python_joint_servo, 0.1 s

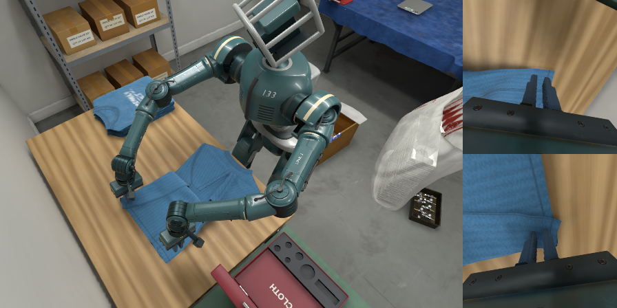R joints 80 15 -104 46 -91 63 -56, 639 -159 822, 17 1 -98, 98 -1 17, 12. L joints 86 24 -101 66 -95 69 -45, 609 153 884, 18 -1 -98, 98 1 18, 12. Torso joints 402. Base. Camera 700 539 1871, -40 -46 -80, -76 65 0
right.servo_j([1.397, 0.267, -1.807, 0.807, -1.592, 1.099, -0.977])
right.gripper.move(0.012)
left.servo_j([1.505, 0.413, -1.760, 1.145, -1.662, 1.212, -0.792])
left.gripper.move(0.012)
torso.move(0.402)
base.move(0.000, 0.000, 0.000)

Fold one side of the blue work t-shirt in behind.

right.servo_j([1.396, 0.250, -1.807, 0.797, -1.594, 1.101, -0.969])
